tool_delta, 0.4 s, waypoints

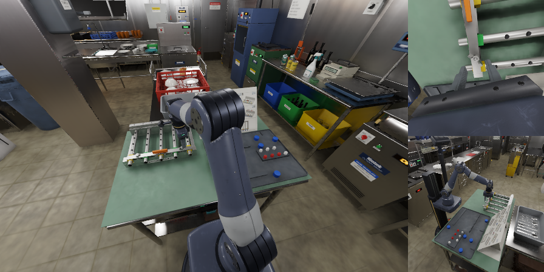R -117 539 511, 1 100 0, -38 0 93, 45. Base. Camera 656, 0 69 72, 100 0 0

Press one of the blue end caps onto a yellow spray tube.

R427492492502488506498 B500500500
